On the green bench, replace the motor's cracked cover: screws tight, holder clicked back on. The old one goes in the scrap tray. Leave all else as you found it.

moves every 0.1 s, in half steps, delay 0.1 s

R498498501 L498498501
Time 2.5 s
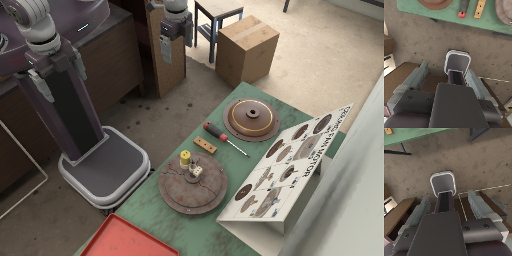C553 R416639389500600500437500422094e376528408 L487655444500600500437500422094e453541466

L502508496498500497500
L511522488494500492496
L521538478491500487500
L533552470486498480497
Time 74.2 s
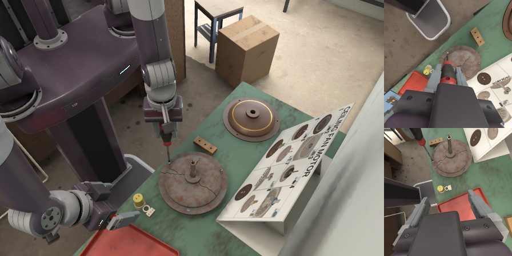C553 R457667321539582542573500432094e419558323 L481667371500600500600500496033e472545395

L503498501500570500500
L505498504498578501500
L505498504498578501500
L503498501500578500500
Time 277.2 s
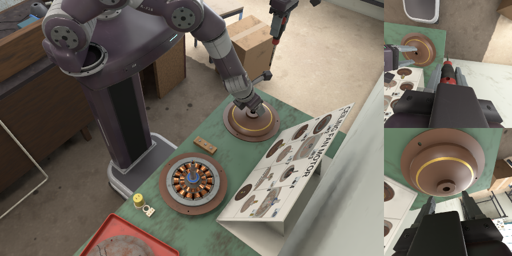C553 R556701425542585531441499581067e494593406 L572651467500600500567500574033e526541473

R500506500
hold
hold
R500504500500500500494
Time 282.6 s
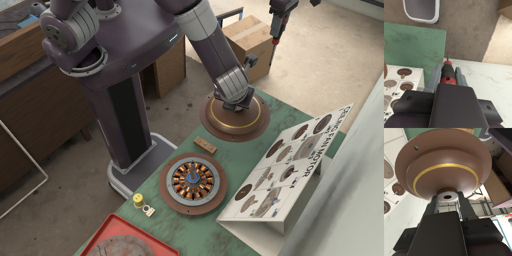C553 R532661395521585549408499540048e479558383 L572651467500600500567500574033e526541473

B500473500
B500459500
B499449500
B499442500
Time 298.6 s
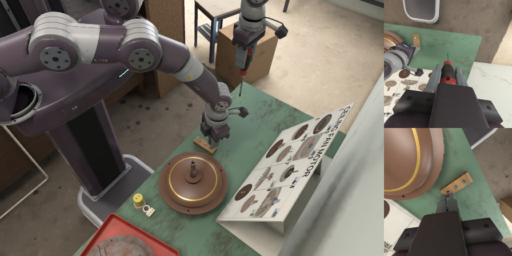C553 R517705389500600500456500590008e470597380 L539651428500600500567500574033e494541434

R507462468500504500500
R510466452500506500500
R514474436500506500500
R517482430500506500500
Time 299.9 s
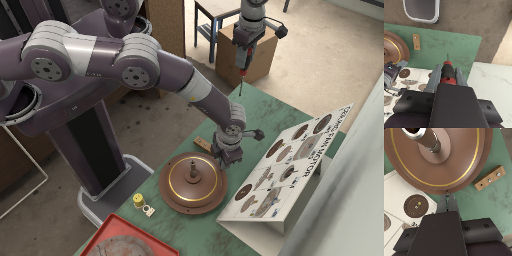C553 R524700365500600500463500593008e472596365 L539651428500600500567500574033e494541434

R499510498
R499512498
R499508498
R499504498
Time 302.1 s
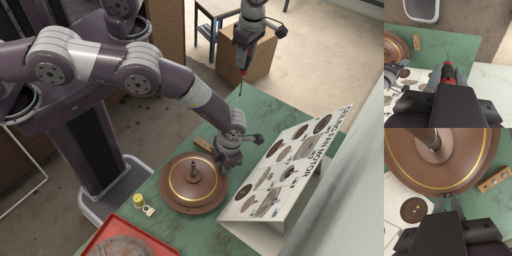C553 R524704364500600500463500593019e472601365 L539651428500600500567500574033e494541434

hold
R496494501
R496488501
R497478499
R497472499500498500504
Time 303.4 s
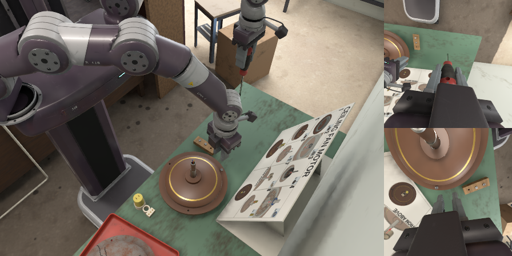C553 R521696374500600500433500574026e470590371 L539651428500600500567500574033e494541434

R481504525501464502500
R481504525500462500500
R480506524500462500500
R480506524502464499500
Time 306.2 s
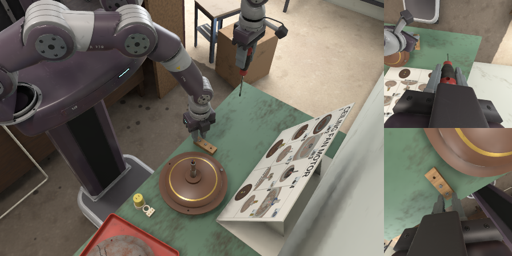C553 R505710398499600500410499456021e467595387 L539651428500600500567500574033e494541434

hold
R497500499
R497500499499500498482
hold
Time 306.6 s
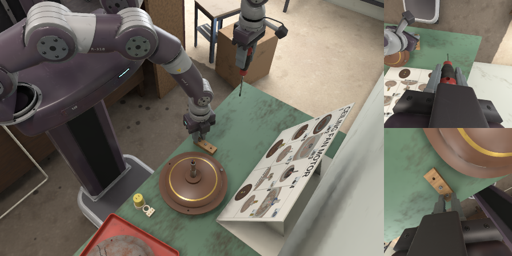C553 R505711398499600500410500456017e467596387 L539651428500600500567500574033e494541434

R497498499500500500500
hold
hold
hold
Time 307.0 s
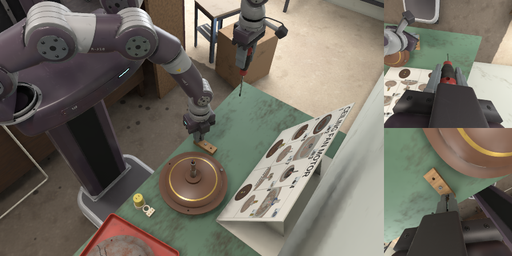C553 R505711398499600500410500456008e467596387 L539651428500600500567500574033e494541434

R497496499
R497492499
R497486499
R499482498
R499476498
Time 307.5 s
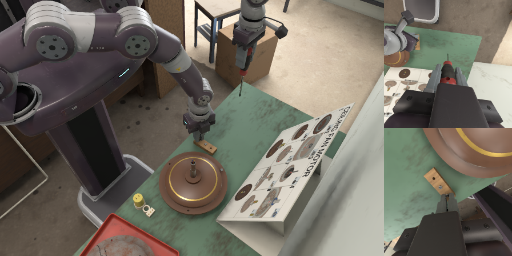C553 R505710398500600500410500456008e467594387 L539651428500600500567500574033e494541434

R497472499
R492470496500496500500
R483472490500492500500
R474470479500488500500
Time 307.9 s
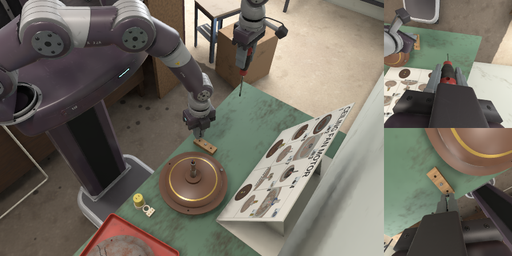C553 R504704397500600500411500454008e466588386 L539651428500600500567500574033e494541434

R464470469500484500500
R457476459500480500500
R454484454498478501500
R451488451498476501500
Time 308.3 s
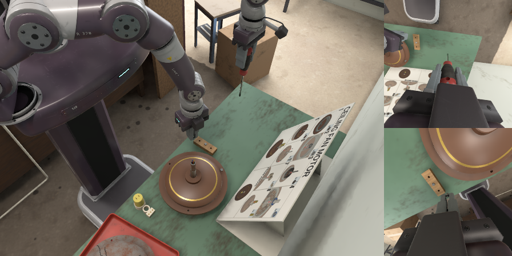C553 R496699390500600501418501443008e463579382 L539651428500600500567500574033e494541434

R451490451498476501500
R451490451500476500500
R450492449500476500500
R453498450498478501500
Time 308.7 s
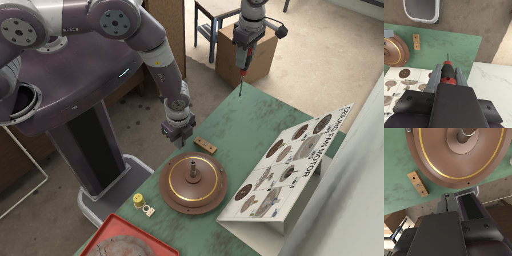C553 R487697380501600501429501429008e461574375 L539651428500600500567500574033e494541434

R458504456499482503500
R471512469498488501500
R482516481500494500500
R490512492500498500500
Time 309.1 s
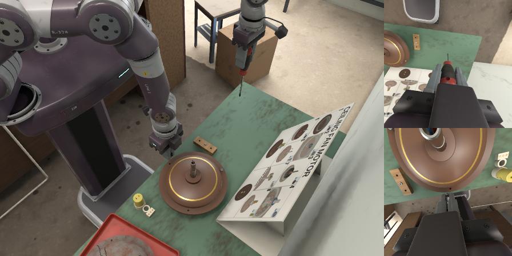C553 R479699372500600500438500422008e461575370 L539651428500600500567500574033e494541434

hold
hold
hold
R499504498
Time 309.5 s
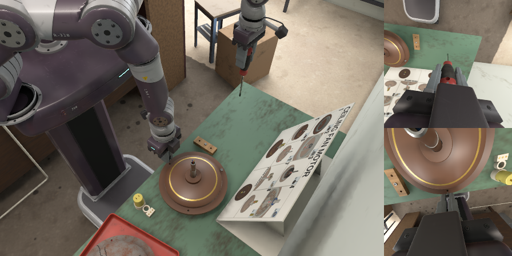C553 R479700371500600500438500421008e461575370 L539651428500600500567500574033e494541434

R499510498
R499512498
R497508499
R496506498
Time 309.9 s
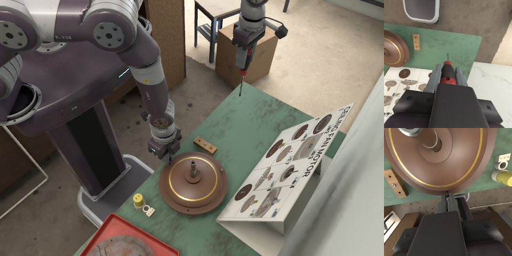C553 R479702371499600500438500421008e462577370 L539651428500600500567500574033e494541434

hold
hold
hold
R498500501
R499500503
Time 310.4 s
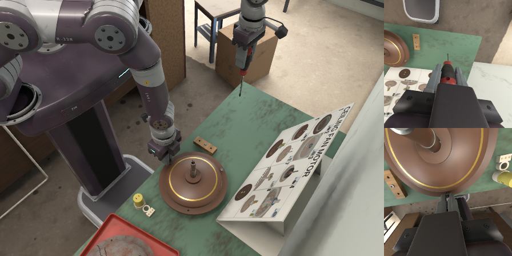C553 R479703371500600500438500421008e462578370 L539651428500600500567500574033e494541434

R498500501
R498502501
R497504499
R497504499
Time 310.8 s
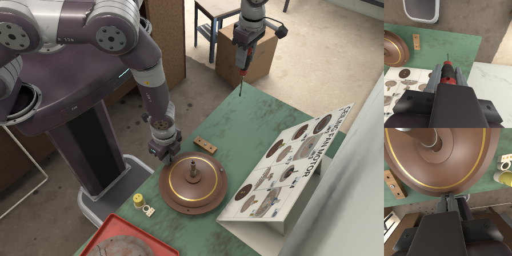C553 R479704371500600500438500421008e462579370 L539651428500600500567500574033e494541434

R497504499
R498504501
hold
hold
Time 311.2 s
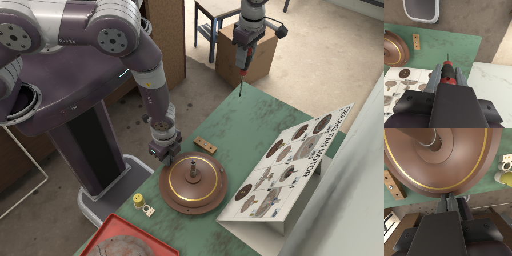C553 R479705371499600500438500421008e463579370 L539651428500600500567500574033e494541434

R498500501500500500514
R498500501500500500512
R497498499
R497492499
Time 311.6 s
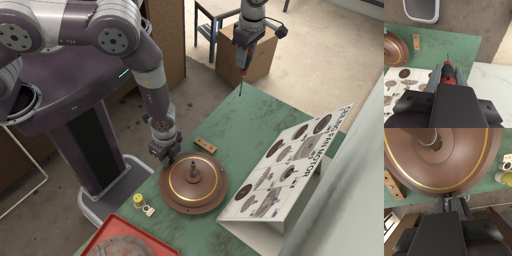C553 R479705371499600500438500421020e463580370 L539651428500600500567500574033e494541434

R494488499
R494482499
R497476499
R506474508500494500500
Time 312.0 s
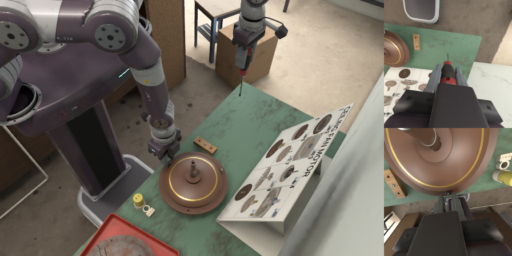C553 R479701371500600500438500421020e462576370 L539651428500600500567500574033e494541434

R513476515500486500504
R523482523500476500500
R532486529500470500500
R538494530500466500500
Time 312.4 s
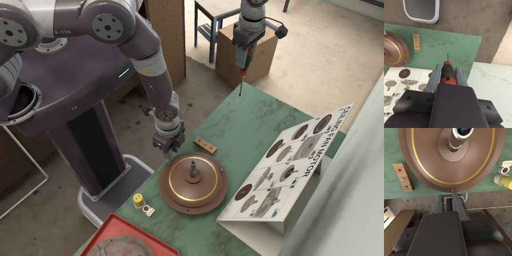C553 R484698376499600500451500413024e461574373 L539651428500600500567500574033e494541434

R539498529502466499500
R538504527502466499500
R539506529500466500503
R538508530500466500500
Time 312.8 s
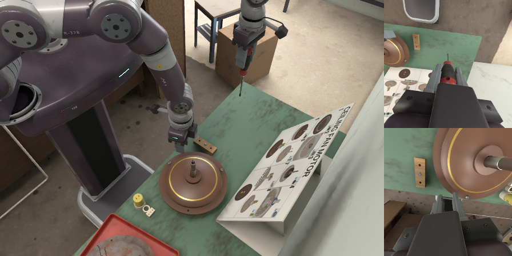C553 R493698382499600500475500403025e463578377 L539651428500600500567500574033e494541434

R539506529501466497496
R541508530501466497500
R540512530502466499500
R538518527502468499500
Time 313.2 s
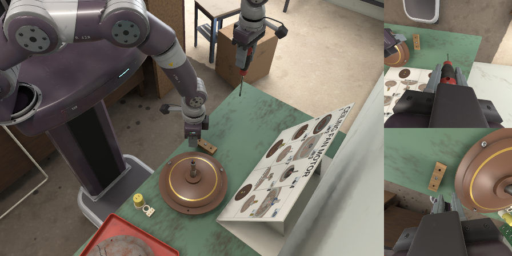C553 R502701388499600500500500400021e466584381 L539651428500600500567500574033e494541434

R536524524501470497500
R526530516499476498500
R516528509500484500500
R505516504502492499500
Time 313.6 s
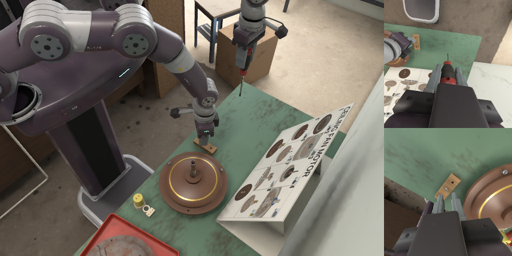C553 R508707392499600500518500402021e468594383 L539651428500600500567500574033e494541434

hold
R497500499
hold
R497500499500500500503
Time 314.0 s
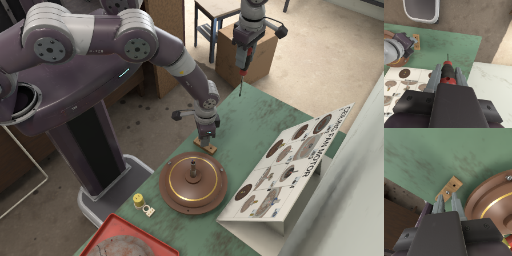C553 R509708392499600500519501402021e468594383 L539651428500600500567500574033e494541434

R496504498
R495510496
R496514498
R496514501499500498496
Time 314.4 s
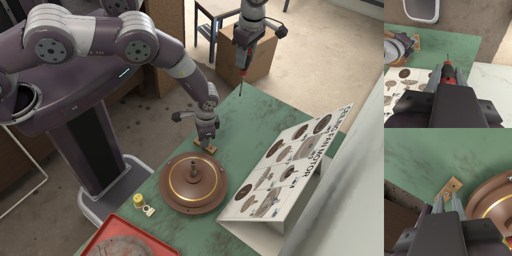C553 R508710392499600500519501402024e468596383 L539651428500600500567500574033e494541434

R496510501
R497506499
hold
hold
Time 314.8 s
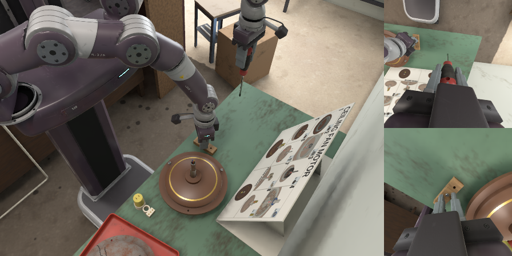C553 R508712392500600500519500402018e468598383 L539651428500600500567500574033e494541434

R497498499500500500482
hold
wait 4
R497496499
R497492499
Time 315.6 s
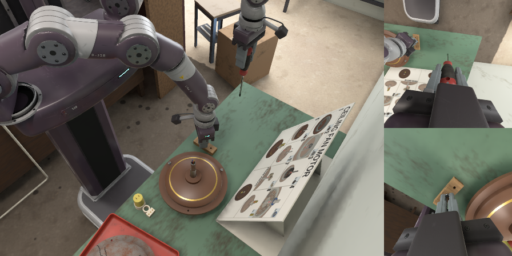C553 R508712392500600500519500402008e468598383 L539651428500600500567500574033e494541434

R497486499
R498482501
R498478501
R496474501
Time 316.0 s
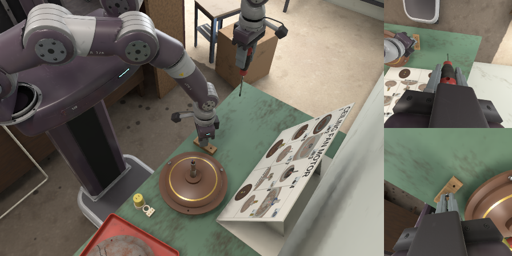C553 R508708392500600500519500402008e468595383 L539651428500600500567500574033e494541434

R490468500500496500500
R484462499500492500500
R474456491500484500500
R461454483501478502500
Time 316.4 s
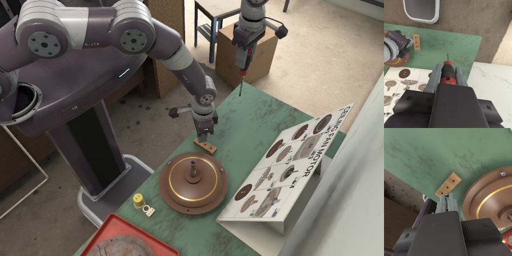C553 R505701391500600500526500403008e466586382 L539651428500600500567500574033e494541434

R449460472501472502500
R442468465498468501500
R441476461498466501500
R442482458499466503500
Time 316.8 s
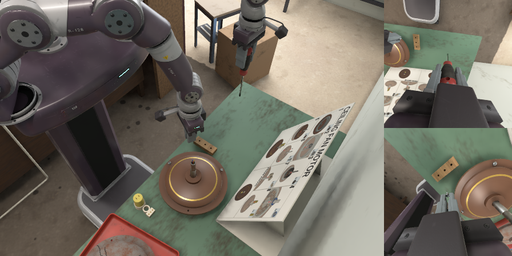C553 R495694385500600500547500411008e462575379 L539651428500600500567500574033e494541434

R441488453501468502500
R440492449500470500500
R441494443498472501500
R446496440498472501500
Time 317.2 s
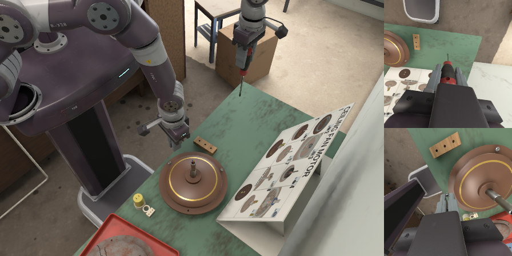C553 R483692374500600501565501424008e459569372 L539651428500600500567500574033e494541434

R457498435498472501500
R470498428500472500500
R481498423500470500500
R489498420497470499500
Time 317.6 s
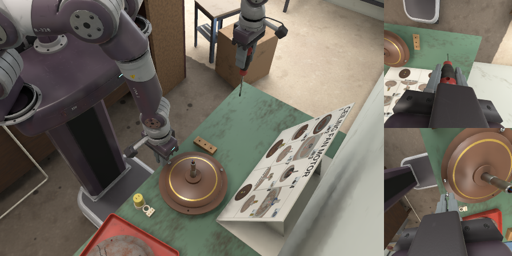C553 R476692359500600501580501440008e457567360 L539651428500600500567500574033e494541434

R500500422497470499500
R510502427500470500500
R529506433500472500500
R544508440497472499500
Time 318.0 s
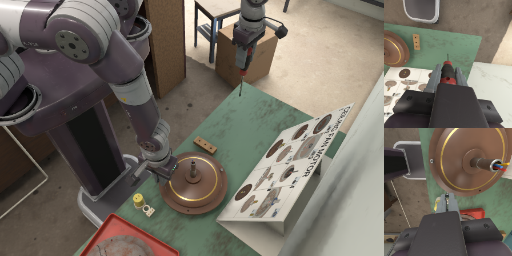C553 R479692344499600501591501459008e457569349 L539651428500600500567500574033e494541434

R554508445497472499500
R557508448499472498500
R555512452499474498500
R550520456499478498500
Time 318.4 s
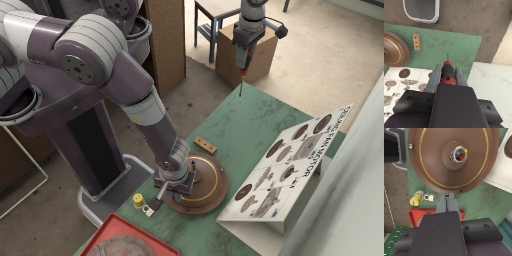C553 R490695333499600501598501478008e460576343 L539651428500600500567500574033e494541434

R534526469499486498500
R519526485499492498500
R507518495
hold
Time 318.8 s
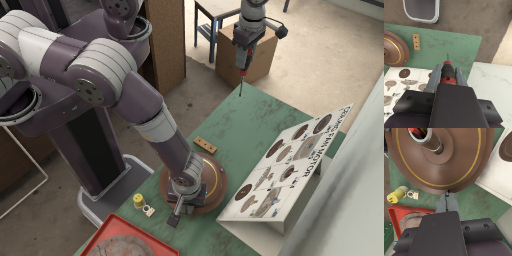C553 R496700329499600500599501485008e462583341 L539651428500600500567500574033e494541434

hold
hold
R498502494
R499508491
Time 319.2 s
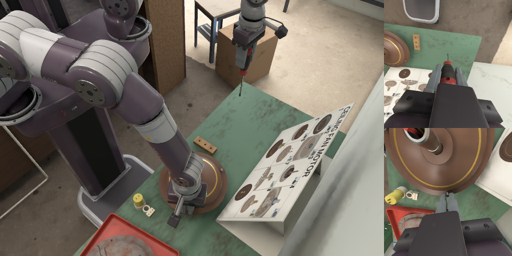C553 R496700329499600500599501485008e462583341 L539651428500600500567500574033e494541434

R499512491
R497510495
R496506498
R497504499
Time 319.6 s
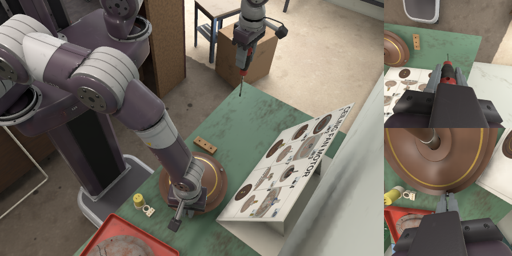C553 R496703328499600500599501485008e462585340 L539651428500600500567500574033e494541434

hold
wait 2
R498498501
R497500502
hold
